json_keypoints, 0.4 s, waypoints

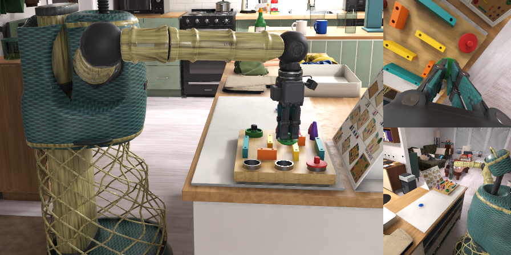R 704 -593 139, 0 1 -100, 23 -97 -1, 10. Base. Camera 577 -1916 562, -10 95 -30, 100 10 -2
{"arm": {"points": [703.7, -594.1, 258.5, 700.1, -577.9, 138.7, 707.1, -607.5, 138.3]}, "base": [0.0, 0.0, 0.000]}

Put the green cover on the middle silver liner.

{"arm": {"points": [697.9, -614.1, 219.9, 695.3, -603.9, 99.9, 699.9, -623.4, 99.9]}, "base": [0.0, 0.1, 0.000]}
